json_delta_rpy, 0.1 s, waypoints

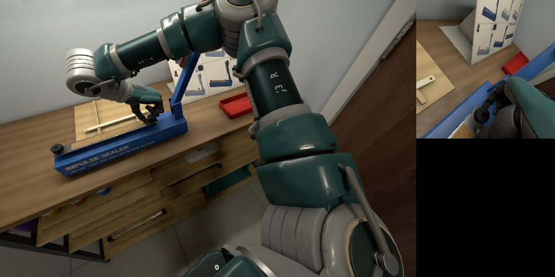R 549 -155 97, 0 0 -100, 16 -99 0, 14, tips 15 27 124, 15 68 125, 6 44 74, -10 40 66, -22 39 60. Base. Camera 115 -49 470, 51 -40 -77, -62 -79 0

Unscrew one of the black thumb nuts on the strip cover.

{"arm": {"position": {"x": -0.2, "y": -0.4, "z": 1.1}, "rotation": {"roll": 0.1, "pitch": 0.1, "yaw": 40.3}, "grip": 0.00, "thumb": {"thumb_x": 2.2, "thumb_y": 24.5, "thumb_z": -8.3}, "index": {"index_x": 3.1, "index_y": -25.2, "index_z": -8.2}, "middle": {"middle_x": 0.0, "middle_y": 0.0, "middle_z": -4.3}, "ring": {"ring_x": 0.0, "ring_y": 0.0, "ring_z": -3.9}, "little": {"little_x": 1.3, "little_y": 0.0, "little_z": -3.8}}, "base": {"forward": 0.3, "left": 0.4, "turn_left": 0.0}}
